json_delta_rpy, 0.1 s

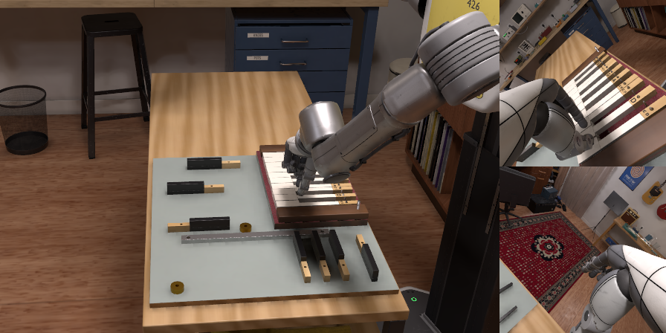R 594 -317 503, 0 0 -100, 100 0 0, 104, tips 9 -10 133, 25 112 135, 7 113 135, -11 113 131. L 487 30 82, 9 -6 -99, 25 97 -3, 3, tips 16 -38 133, 17 -66 134, 7 -47 78, -11 -44 69. Camera 1038 1061 810, -33 -79 -51, -93 37 3

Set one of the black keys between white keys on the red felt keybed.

{"left": {"position": {"x": 9.9, "y": -22.1, "z": 1.5}, "thumb": {"thumb_x": 0.7, "thumb_y": -6.8, "thumb_z": -0.5}, "index": {"index_x": 0.3, "index_y": 5.8, "index_z": -0.6}, "ring": {"ring_x": -0.1, "ring_y": 0.1, "ring_z": -1.0}}}
